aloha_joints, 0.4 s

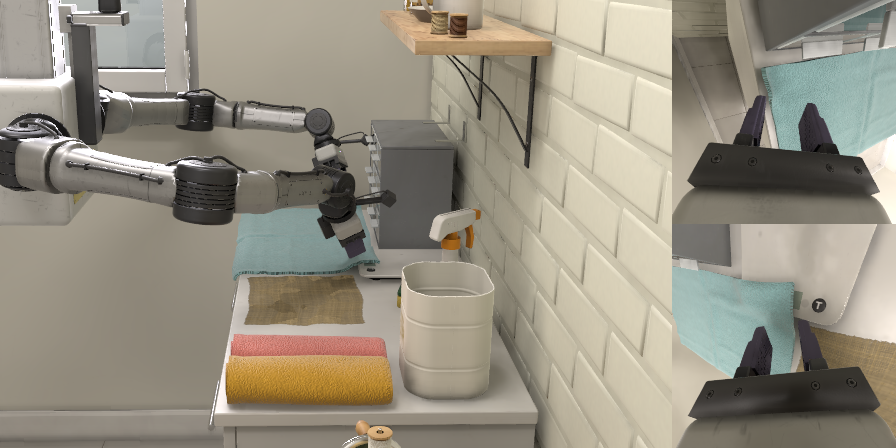R joints 87 30 -97 84 95 -46 36, 640 -69 893, 28 51 -82, 32 -85 -42, 35. L joints 76 58 -79 69 107 -64 -9, 637 432 884, 31 -42 -85, -29 -90 34, 43. Torso joints 249. Base. Camera 539 -1895 1481, 4 96 -29, 100 -3 1
[1.325, 1.013, -1.387, 1.212, 1.864, -1.114, -0.151, 0.46, 1.522, 0.532, -1.701, 1.470, 1.649, -0.804, 0.635, 0.37, 0.249, 0.000, 0.000, 0.000]

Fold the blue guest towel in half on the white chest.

[1.394, 1.058, -1.423, 1.315, 1.839, -1.309, -0.293, 0.50, 1.596, 0.526, -1.725, 1.533, 1.772, -0.993, 0.422, 0.46, 0.249, 0.000, 0.000, 0.000]
